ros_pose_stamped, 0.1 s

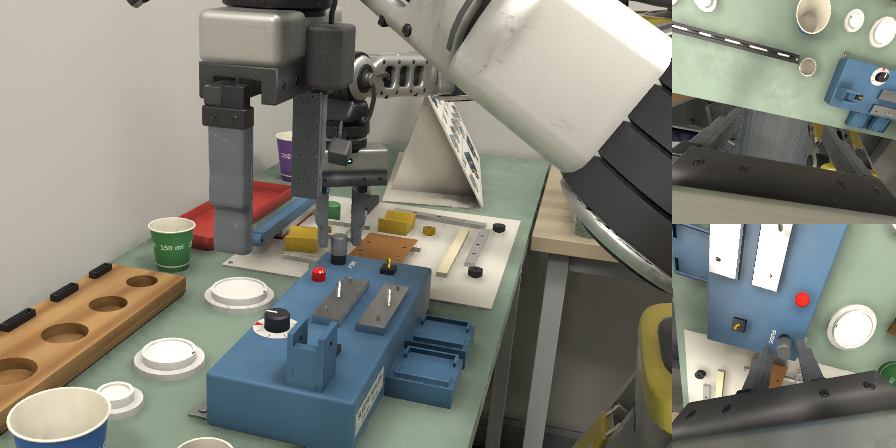R 406 -90 917, -2 0 -100, 87 49 -2, 33. L 302 394 1112, 0 0 -100, 0 -100 0, 110. Base. Camera 122 837 1261, 28 -90 -32, -95 -31 4
right_pose: {position: {x: 0.4056, y: -0.0899, z: 0.9174}, orientation: {x: -0.507, y: -0.862, z: 0.005, w: 0.008}}
right_gripper: {position: 0.0330}
left_pose: {position: {x: 0.3024, y: 0.3935, z: 1.1122}, orientation: {x: 1.000, y: 0.001, z: 0.000, w: 0.000}}
left_gripper: {position: 0.1100}
base: {forward: 0.0000, left: 0.0000, turn_left: 0.000}

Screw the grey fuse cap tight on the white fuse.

right_pose: {position: {x: 0.4058, y: -0.0898, z: 0.9174}, orientation: {x: -0.507, y: -0.862, z: 0.005, w: 0.008}}
right_gripper: {position: 0.0300}
left_pose: {position: {x: 0.3026, y: 0.3933, z: 1.1123}, orientation: {x: 1.000, y: 0.001, z: 0.000, w: 0.000}}
